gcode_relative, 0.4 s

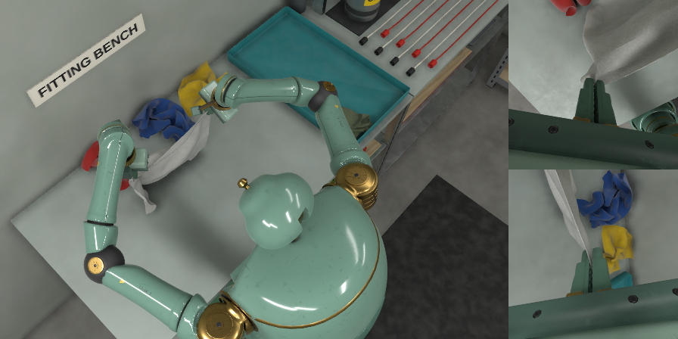R 603 -162 1048, 49 -1 -87, 87 0 49, 2. L 598 134 1050, 9 -8 -99, -71 -71 -1, 2. Base. Camera -127 427 2330, 34 -36 -87, -73 -69 1

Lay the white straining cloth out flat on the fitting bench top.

T1 G91 G1 X-36.7 Y-0.6 Z-32.8 A0.1 B1.0 C-0.1 S0.2
T2 G91 G1 X-36.0 Y-0.7 Z-33.7 A0.5 B0.8 C0.1 S0.0
